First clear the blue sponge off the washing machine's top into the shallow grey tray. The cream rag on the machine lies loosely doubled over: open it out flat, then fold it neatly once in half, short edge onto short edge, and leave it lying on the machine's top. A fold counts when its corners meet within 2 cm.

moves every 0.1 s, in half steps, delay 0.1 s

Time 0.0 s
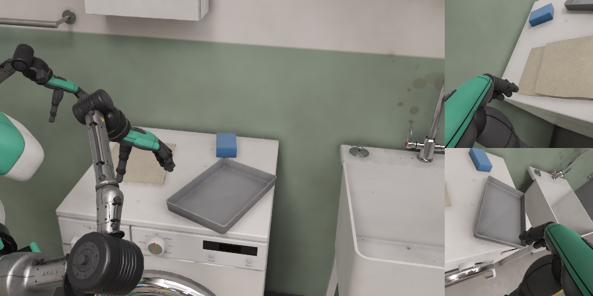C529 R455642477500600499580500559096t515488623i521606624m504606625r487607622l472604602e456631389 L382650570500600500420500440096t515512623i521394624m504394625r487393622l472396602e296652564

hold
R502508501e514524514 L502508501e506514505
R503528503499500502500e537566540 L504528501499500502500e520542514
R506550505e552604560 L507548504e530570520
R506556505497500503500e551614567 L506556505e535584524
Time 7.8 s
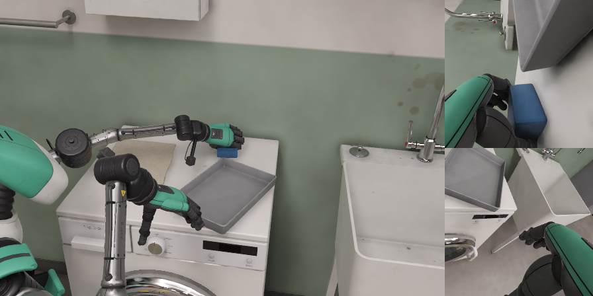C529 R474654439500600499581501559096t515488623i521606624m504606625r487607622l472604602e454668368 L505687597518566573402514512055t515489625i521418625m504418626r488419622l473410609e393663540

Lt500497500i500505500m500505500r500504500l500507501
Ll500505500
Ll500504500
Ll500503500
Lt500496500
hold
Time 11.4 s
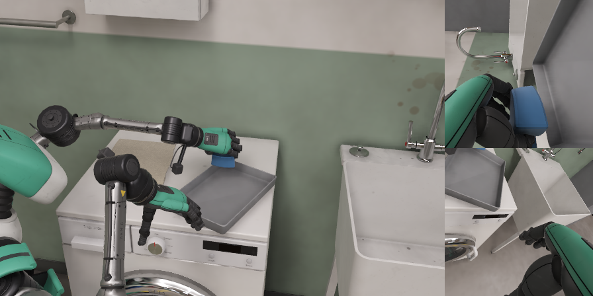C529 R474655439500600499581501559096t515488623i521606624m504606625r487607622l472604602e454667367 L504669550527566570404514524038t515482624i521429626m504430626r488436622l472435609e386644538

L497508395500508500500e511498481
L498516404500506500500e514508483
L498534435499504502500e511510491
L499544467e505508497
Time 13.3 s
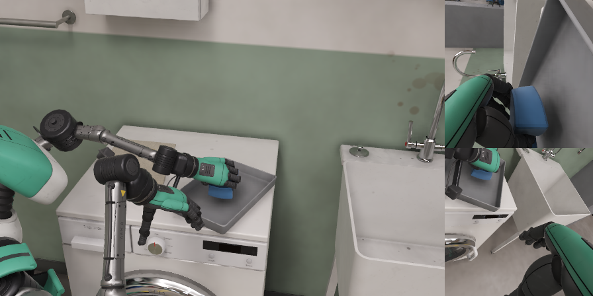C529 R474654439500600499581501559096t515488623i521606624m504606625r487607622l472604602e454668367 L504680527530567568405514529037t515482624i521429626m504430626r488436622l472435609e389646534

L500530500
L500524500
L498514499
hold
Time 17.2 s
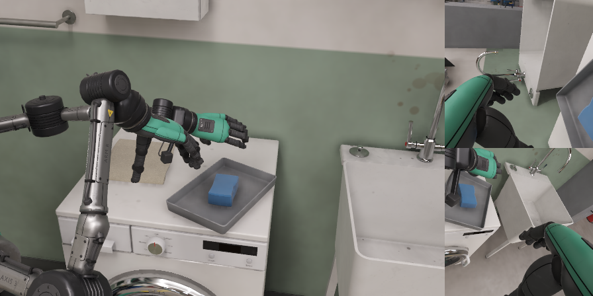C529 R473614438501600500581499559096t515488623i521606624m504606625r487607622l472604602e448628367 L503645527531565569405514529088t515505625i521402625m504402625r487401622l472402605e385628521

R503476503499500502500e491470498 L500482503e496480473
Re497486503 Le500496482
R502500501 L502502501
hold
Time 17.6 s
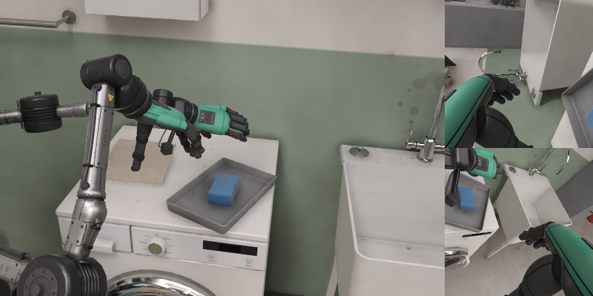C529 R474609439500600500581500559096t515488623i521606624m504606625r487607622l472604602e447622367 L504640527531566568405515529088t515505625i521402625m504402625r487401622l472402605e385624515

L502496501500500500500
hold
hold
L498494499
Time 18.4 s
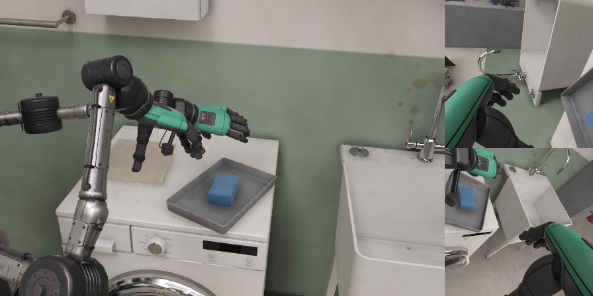C529 R474610439500600499581500559096t515488623i521606624m504606625r487607622l472604602e447623367 L504641527531567568405514529092t515507624i522399625m504400625r487414621l473407608e385625515

Lt500504499r502524458l504535453
hold
Ll500499484
Lt500499500i500501500r500500495l500499494
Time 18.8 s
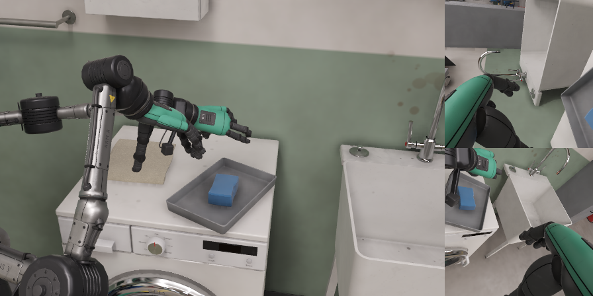C529 R474610439500600499581500559096t515488623i521606624m504606625r487607622l472604602e447623367 L504641527531567568405514529096t515512623i524394624m506394625r490460571l478462564e385625515

L493500502498496499500t500495501i500505501m500505500
L485502508494490498500t500494502i500505501e493500518
L474506518490480497500t500493502i500506501m500505500e488496527
L468508525487474494500t500498501i500502501m501500500e486492532
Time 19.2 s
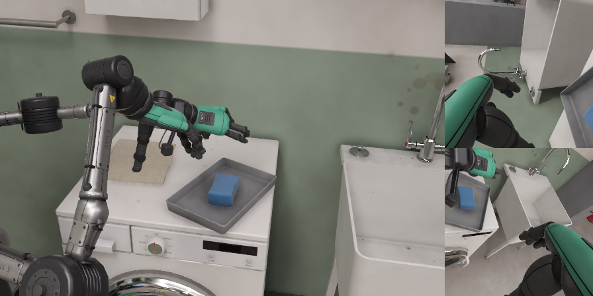C529 R474609439500600499581500559096t515488623i521606624m504606625r487607622l472604602e447623367 L502642528528568568404516524094t515508624i524399625m506398625r490460567l478461560e384625518

L462512526484470491500t500493501i500505501m500503500r500499498l501499499e486492535
L460512529484468491500t500500499i500501500r500499499l501500500e484490534
L460512529482466493500t500496501i500502500l500500499e485494527
L460512529482466493500t500488501i499506500m500508500r500500498l500500498e486500522
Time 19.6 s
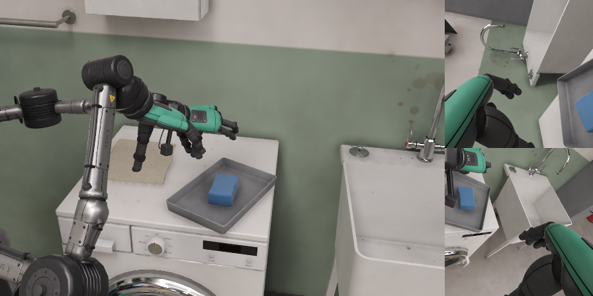C529 R474610439500600499581500559096t515488623i521606624m504606625r487607622l472604602e447623368 L495644533520573565403523504085t515502625i524403626m506401625r490460566l479461559e381624524

L460512529482466493500t500501499i500499499m501500500r500500501l500500501
L458514530482466493500m500499500r500500501l500500501
L458514530482466493500t500509498m500496500
L458512530484468491500
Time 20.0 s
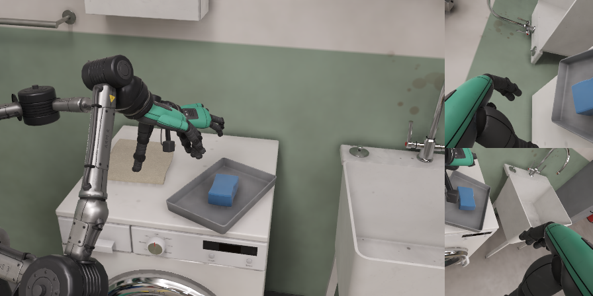C529 R474609439500600499581500559096t515488623i521606624m504606625r487607622l472604602e447622367 L486647538509580559406527477082t515501625i524403625m507403625r490460566l478461560e378625529

L460512529482468493500
L458512530482466493500
L460512529482466493500l501500500
L458514530482466493500
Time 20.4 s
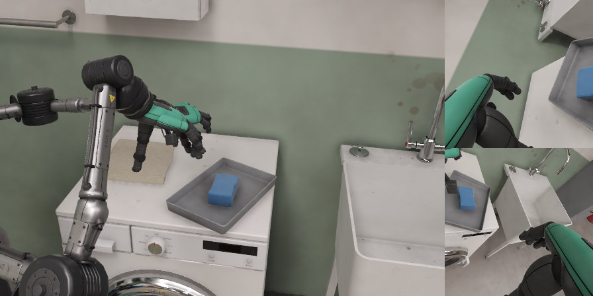C529 R474609439500600499581500559096t515488623i521606624m504606625r487607622l472604602e447622367 L477650544502587550416528453088t515505624i524402625m506402625r490460566l478461560e375627533

L458512530482468493500
L457512532484468491500e485504521
L458514530484468491500
L458512530482466493500
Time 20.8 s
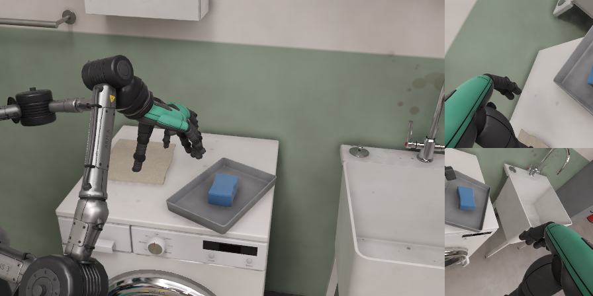C529 R474609439500600499581500559096t515488623i521606624m504606625r487607622l472604602e447623367 L468654550497592538432526432088t515505624i524402625m506402625r490460566l479461560e372630537

L458512530482466493500
L458512530482468493500
L456514531482468493500
L456514531482466493500
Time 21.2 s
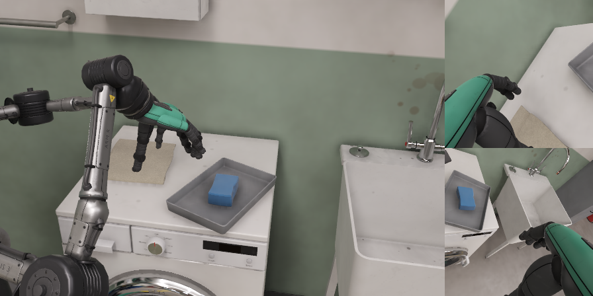C529 R474609439500600499581500559096t515488623i521606624m504606625r487607622l472604602e447623368 L459657556495597524454519413088t515505624i524402625m506402625r490460566l479461560e367633542

L457516532484466494500
L457518532484468494500
L453524534484470491500
L450532534485472493500e464520524
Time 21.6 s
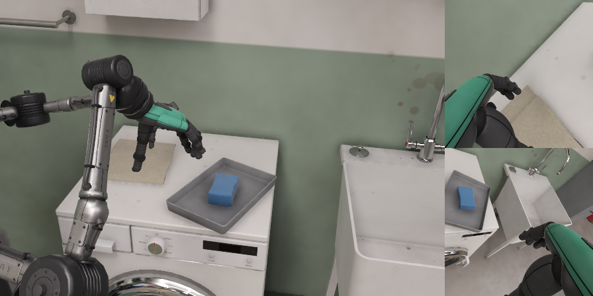C529 R474609439500600499581500559096t515488623i521606624m504606625r487607622l472604602e447623368 L451660562496599513474511404088t515505624i524402625m506402625r490460566l479461560e364635544

L450544534487476494500e461522524
L452552532490482497500
L455562528494490498500
L464560524
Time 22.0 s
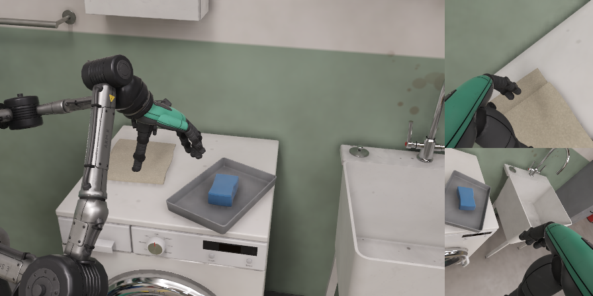C529 R474609439500600499581500559096t515488623i521606624m504606625r487607622l472604602e447622367 L439670569500600502492502400088t515505624i524402625m506402625r490460566l479461560e353643550

L470556519
L474548515
L481532510
L490514505
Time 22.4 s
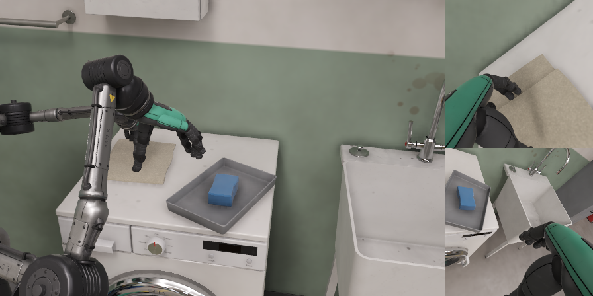C529 R474609439500600499581500559096t515488623i521606624m504606625r487607622l472604602e447622367 L434681572500600502493502400088t515505624i524402625m506402625r490460566l479461560e348647552

L499502502
hold
hold
hold
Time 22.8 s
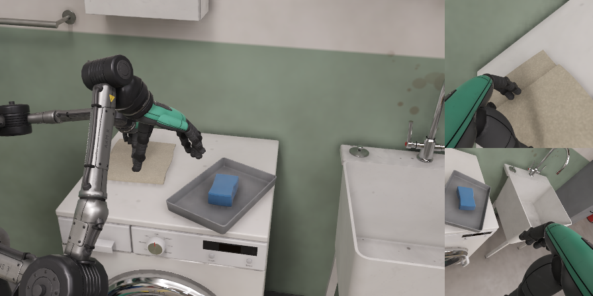C529 R474609439500600499581500559096t515488623i521606624m504606625r487607622l472604602e447622367 L433683573500600502493502400088t515505624i524402625m506402625r490460566l479461560e347648552

hold
L497502503
L496506505
L493508505
L495508503
L497508503
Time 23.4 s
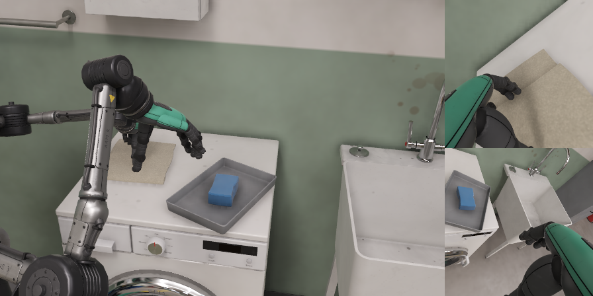C529 R474609439500600499581500559096t515488623i521606624m504606625r487607622l472604602e447622367 L432684574500600502493502400088t515505624i524402625m506402625r490460566l479461560e346648553

L497510503
L499510502
L500510500
L498510499
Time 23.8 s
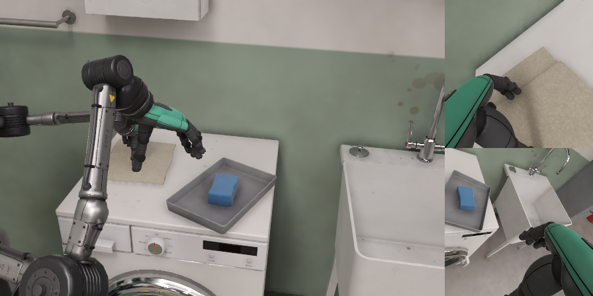C529 R474609439500600499581500559096t515488623i521606624m504606625r487607622l472604602e447622367 L432686574500600502493502400088t515505624i524402625m506402625r490460566l479461560e345649552

L498510499
L500510500
L500510500
L500512500
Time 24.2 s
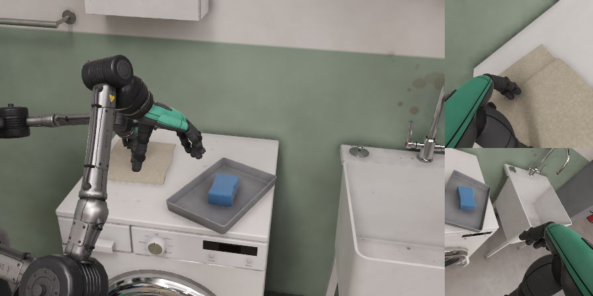C529 R474609439500600499581500559096t515488623i521606624m504606625r487607622l472604602e447622367 L432688574500600502493502400088t515505624i524402625m506402625r490460566l479461560e345650552

L500500500
L500498500
hold
hold
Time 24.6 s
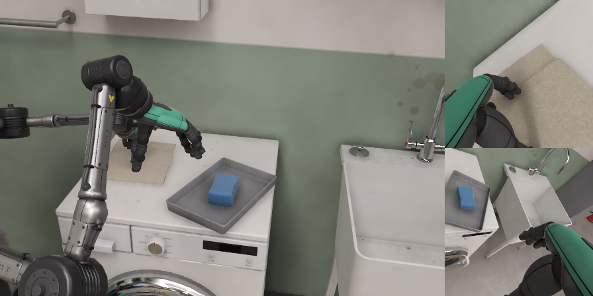C529 R474609439500600499581500559096t515488623i521606624m504606625r487607622l472604602e447622367 L432688574500600502493502400088t515505624i524402625m506402625r490460566l479461560e345650552

hold
Lt501499501
Lt500496500i500504500m500502500
Lt500495500i500507500m500505500
L500502500
L500504500t500495500i500507500m500505500
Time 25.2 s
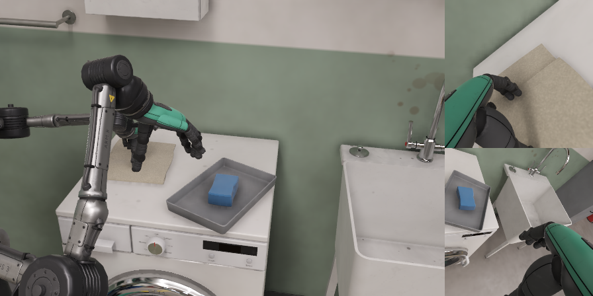C529 R474609439500600499581500559096t515488623i521606624m504606625r487607622l472604602e447622367 L432688574500600502493502400082t515502624i524407625m506404625r490460566l479461560e345650552

Lt500494500i500507500m500505500
Lt500493500i500507500m500505500
Lt500493500i500507500m500505500
Lt500493500i500506500m500505500
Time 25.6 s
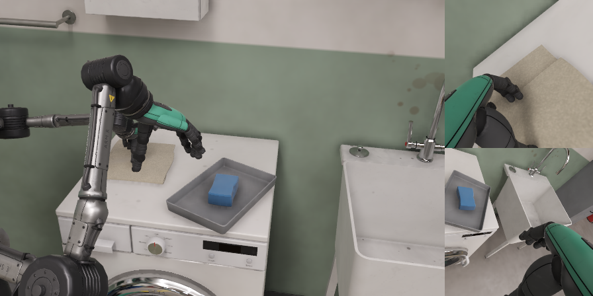C529 R474609439500600499581500559096t515488623i521606624m504606625r487607622l472604602e447622367 L432688574500600502493502400072t514498624i524414625m506408625r490460566l479461560e345650552

L499504502t501493500i500506500m500505500
Lt501493500i500506500m500505500
Lt501493500i500506500m500505500
Lt500493500m500505500
Lt500493500i500505500m500505500
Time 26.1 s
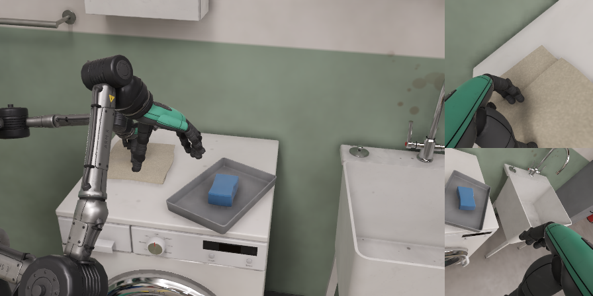C529 R474609439500600499581500559096t515488623i521606624m504606625r487607622l472604602e447622367 L432688574500600502493502400064t515495624i524420625m506412625r490460566l479461560e345650552

Lt500493500i500505500m500505500
Lt500493500m500505500
Lt500493500i500505500m500505500
L500504500t500493501m500505500
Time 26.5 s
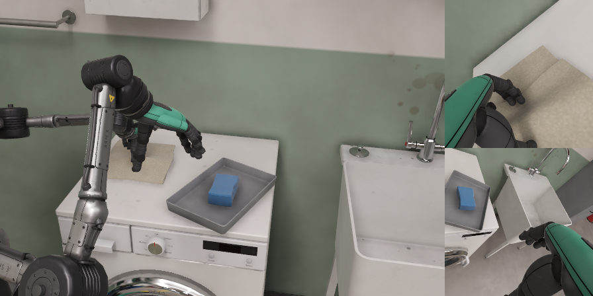C529 R474609439500600499581500559096t515488623i521606624m504606625r487607622l472604602e447622367 L432688574500600502493502400057t515492624i524423625m506416625r490460566l479461560e345650552

Li500505500m500505500
Lt500494500i500505500m500505500
Li500505500m500505500
Li499505500m500505500
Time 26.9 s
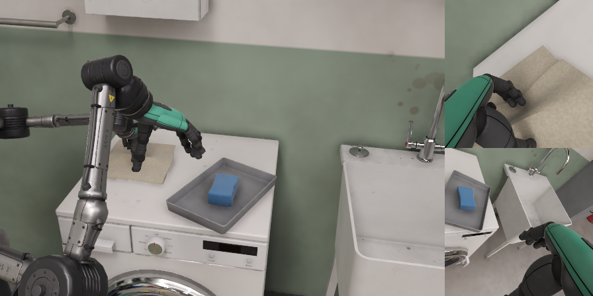C529 R474609439500600499581500559096t515488623i521606624m504606625r487607622l472604602e447622367 L432688574500600502493502400051t514490624i524427625m506420625r490460566l479461560e345650552

Lt501500500i499505500m500505500
L500504500i500506500m500505500
Li500506500m500505500
Li500507500m500506500
Li500507499
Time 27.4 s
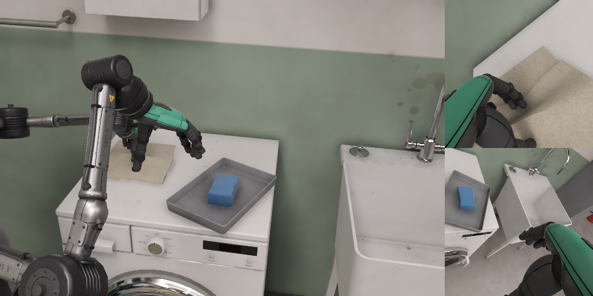C529 R474609439500600499581500559096t515488623i521606624m504606625r487607622l472604602e447622367 L432688574500600502493503400048t515490624i524432626m507423626r490460566l479461560e345650552

Li500508499m500506499
L498504499499500502500i500508499m500506499
hold
Li499507500m500505500
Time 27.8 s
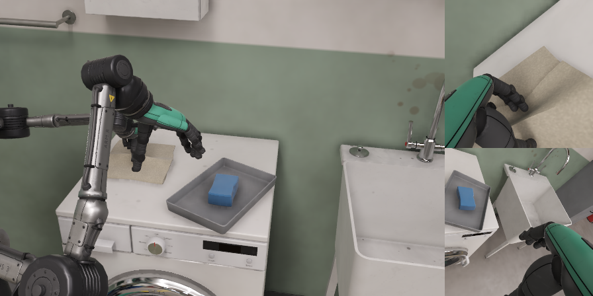C529 R474609439500600499581500559096t515488623i521606624m504606625r487607622l472604602e447622367 L432688574500600502493502400043t515491624i524438626m507428625r490460566l479461560e345650552

L501504498i499506500m500505500
Li499507499m500505500
Li499509499m500506500
Li500509499m500506500
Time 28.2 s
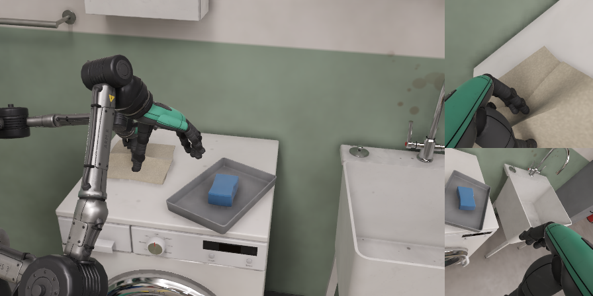C529 R474609439500600499581500559096t515488623i521606624m504606625r487607622l472604602e447622367 L432688575500600502493502400038t515491624i524443626m507433626r490460566l479461560e345650552

Li500509498m499506499
L500504497m499507499
Li499504499
Lm500506499
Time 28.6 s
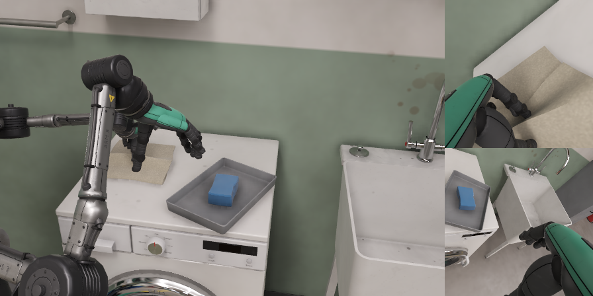C529 R474609439500600499581500559096t515488623i521606624m504606625r487607622l472604602e447622367 L432688574500600502493502400032t515491624i525452625m506437626r490460566l479461560e345650552

Lm500506500
hold
Lm500506500
Lm500507499
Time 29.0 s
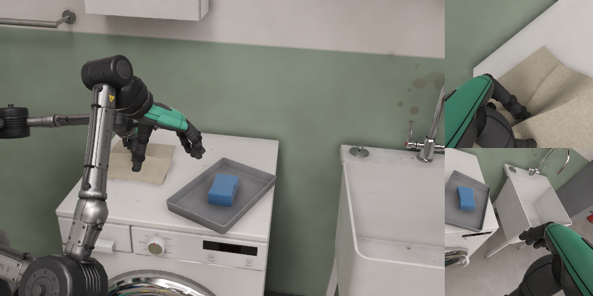C529 R474609439500600499581500559096t515488623i521606624m504606625r487607622l472604602e447622367 L432688574500600502493502400028t515491624i523454624m506442626r490460566l479461560e345650552

Lt500492500m500503499
Lt501478498i498505498m499508496r500500498l500500499
Lt502464493i496511495m499513492r500500497l500500497
Lt504457486i494515492m498519489l501500497
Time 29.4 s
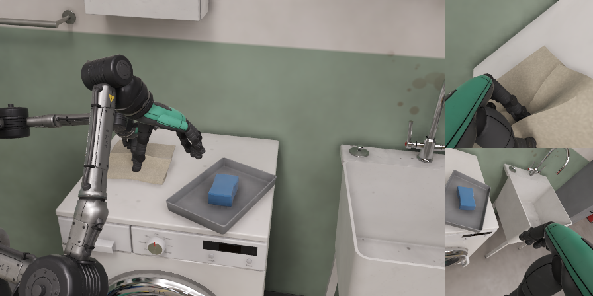C529 R474609439500600499581500559096t515488623i521606624m504606625r487607622l472604602e447622367 L432688574500600502493502400015t515482624i522457623m506447625r490460565l479461559e345650552

L500504500t504464487m499515492r500500497
Lt503466487m499510496r500500497l501499497
Lt503465486m499510495
Lt504464486m499512495r500500497
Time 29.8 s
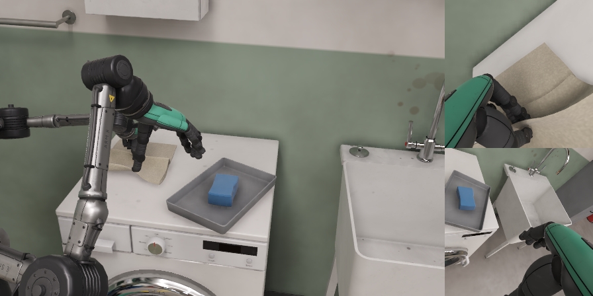C529 R474609439500600499581500559096t515488623i521606624m504606625r487607622l472604602e447622367 L432688574500600502493502400003t516475623i522457623m505457621r490460562l479460555e345650552

Lt504463486m499512494r500500497l500500498
Lt504463485l500500498
Lt504462484m498512492r500499497l500500498
Ll500499498
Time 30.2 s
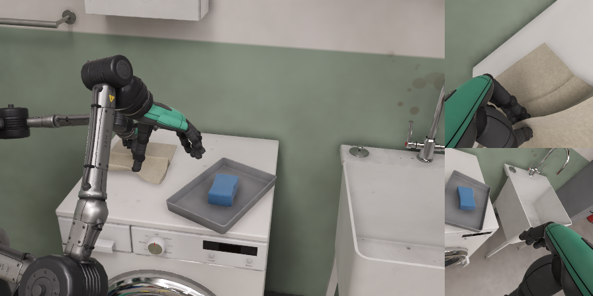C529 R474609439500600499581500559096t515488623i521606624m504606625r487607622l472604602e447622367 L432688574500600502493502400002t516475624i523457623m505458622r490460559l479460553e345650552

L500498500
L498478496503502500500t504461484r500499499
L498450490506504500500l500499499
L497418485508506499500r499499499
